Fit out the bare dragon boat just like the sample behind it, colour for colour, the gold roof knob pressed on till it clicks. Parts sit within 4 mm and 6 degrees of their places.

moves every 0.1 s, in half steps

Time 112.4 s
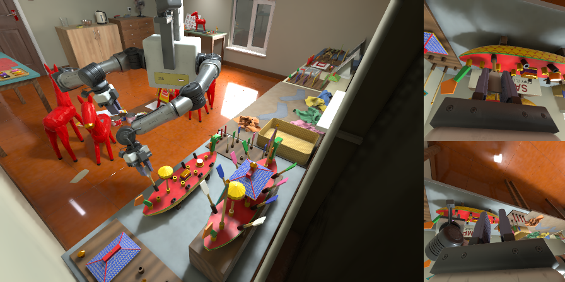C538 R396618455526596510497490599019e323600497 L437661401540587471560499580023e483598460

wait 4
L504502499
hold
hold
L500500500
hold
hold
hold
L502500499500500500517
hold
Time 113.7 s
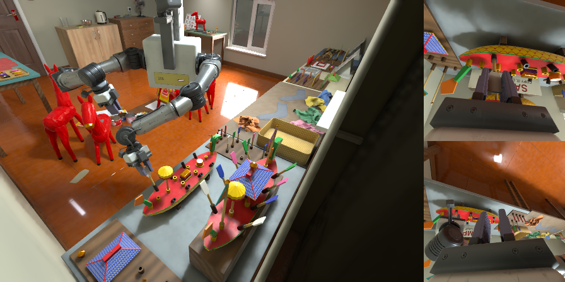C538 R396618455525596510497490599019e323600497 L437661401540587471560499580023e483598460

hold
L500500500
hold
hold
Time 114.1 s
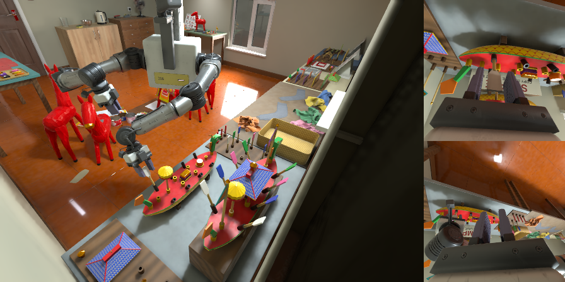C538 R396618455525596510497490599019e323600497 L437661401540587471560499580040e483598460

L498496501
L495486504
L490472509
L483460514
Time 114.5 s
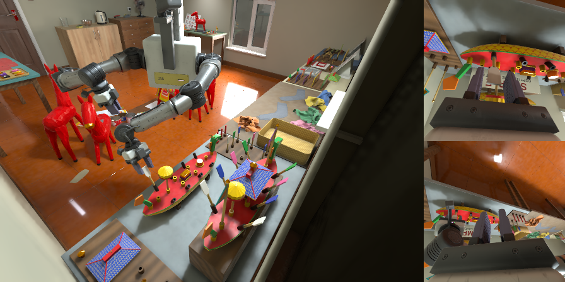C538 R396618455526596510497490599019e323600497 L436657403540587471560499580040e483596460

L487450519
L504450528
L536460535501500502500
L571478539503500503500e594466486
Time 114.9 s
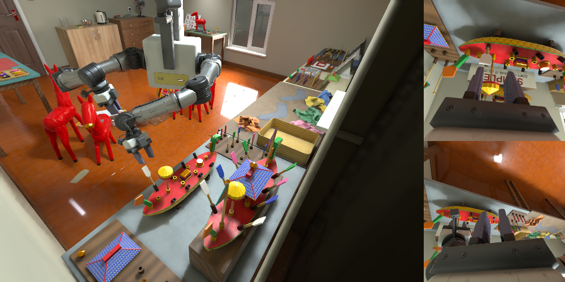C538 R396618455526596510497490599019e323600497 L439648409539587471560500580040e490589458

L596492539e612468490
L604498539503498501500
L602498539503498503500
L600500540
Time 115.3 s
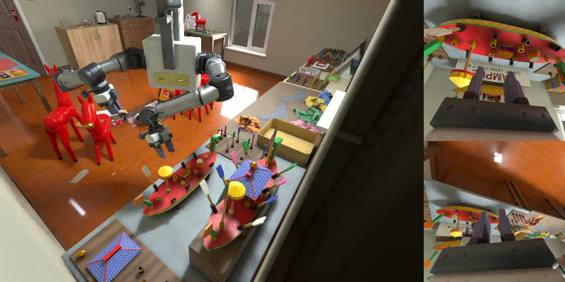C538 R396618455526596510497490599019e323600497 L460647417537589472560500580040e514584458

L600498540503500501500
L603500541503500503500e604486524
L603500541
L602500539503498501500
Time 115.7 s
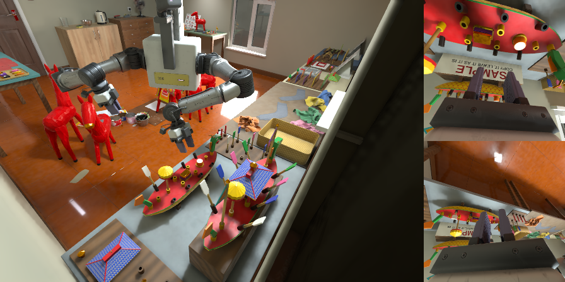C538 R396618455526596510497490599019e323600497 L481646426536589473560501580040e536582463

L602502539504498501500
L603502541505500503500
L602502539e600496559
L600500540503500501500e588494563
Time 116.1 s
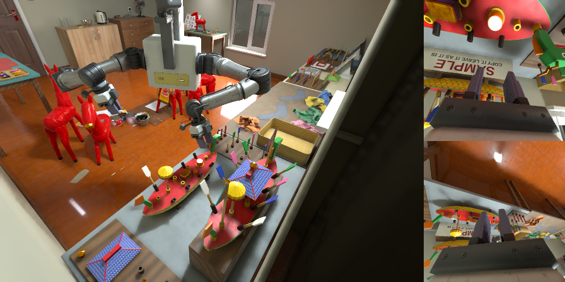C538 R396618455526596510497490599019e323600497 L500647434534591475560500580040e558582474

L598500541e591500570
L600502540503498503500e587508578
L600502540e582506583
L600508540501500502500
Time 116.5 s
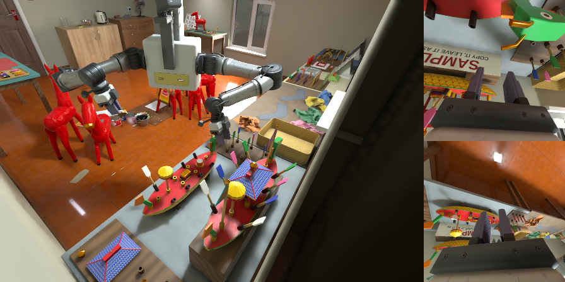C538 R396618455526596510497490599019e323600497 L524647444532592476559500581040e576582491

L598510539501500502500
L598518541503500501500
L598520539503500503500
L598526539
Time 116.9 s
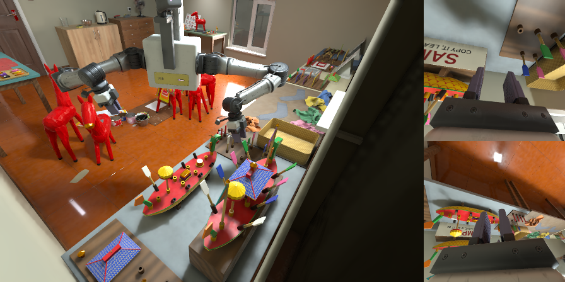C538 R396618455526596510497490599019e323600497 L545650452530593477559500580040e590587512

L598530539503500501500
L596532539503500501500
L593532538
L593534538501498502500
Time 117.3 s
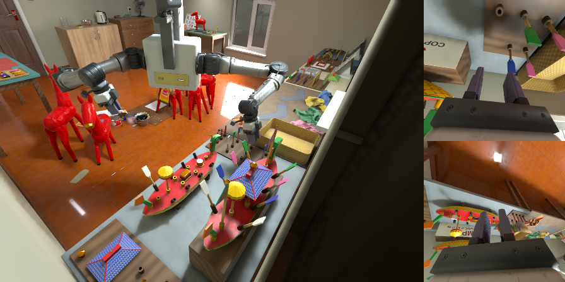C538 R396618455526596510497490599019e323600497 L565658461529593478560500580040e597592533

L590536533501500504500e510518579
L576544522503500503500e506514553
L555550510e500510521
L531548499
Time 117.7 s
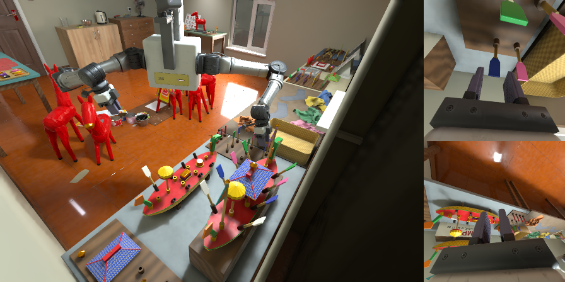C538 R396618455526596510497490599019e323600497 L580667465528594480559500581040e598595544

L517540493
L508534493
L506526494
L505520494
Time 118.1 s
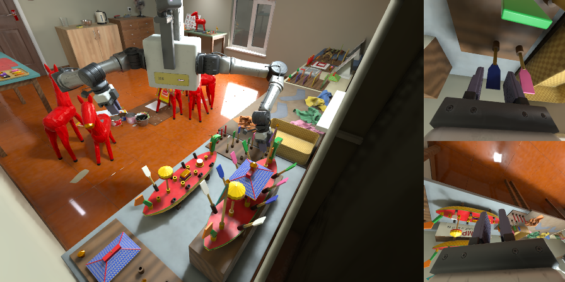C538 R396618455525596510497490599019e323600497 L582674464528594480559500581040e598594541

L503514497
L502506499
hold
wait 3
L498500501
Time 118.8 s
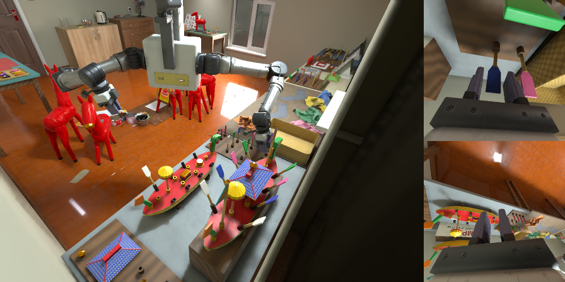C538 R396618455526596510497490599019e323600497 L582675463528594480559500581040e598594540

hold
hold
hold
L500500500500500500460
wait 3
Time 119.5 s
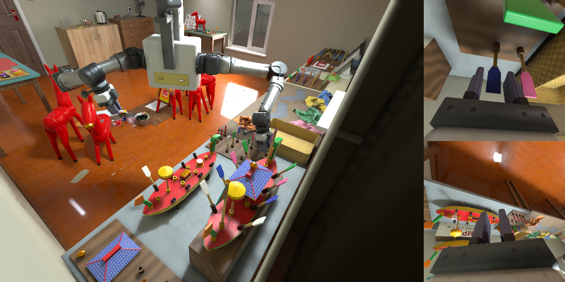C538 R396618455526596510497490599019e323600497 L582675463528594480559500581036e598594540

hold
hold
hold
hold
L500494500
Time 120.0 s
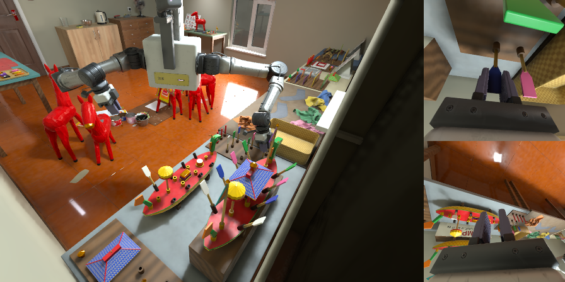C538 R396618455526596510497490599019e323600497 L582675463528594480559500581023e598594540

L500484500
L500472500
L500460500
L492450496501500502500
